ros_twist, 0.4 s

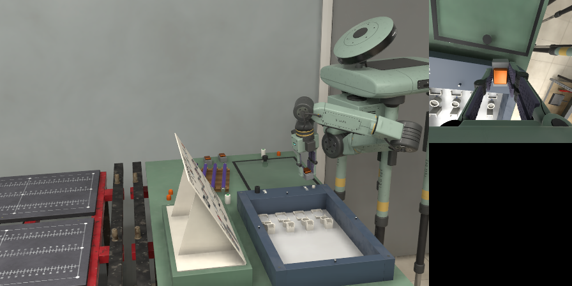R 477 140 948, -14 -9 -99, -99 8 13, 30. Base. Camera 1518 1678 1675, -38 -87 -32, -91 41 -2

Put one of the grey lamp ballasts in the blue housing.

twist: {linear: {x: 0.048, y: 0.229, z: -0.063}, angular: {x: -0.03, y: 0.04, z: -0.41}}
gripper: {position: 0.000}
cmd_vel: {linear: {x: 0.000, y: 0.000}, angular: {z: 0.000}}
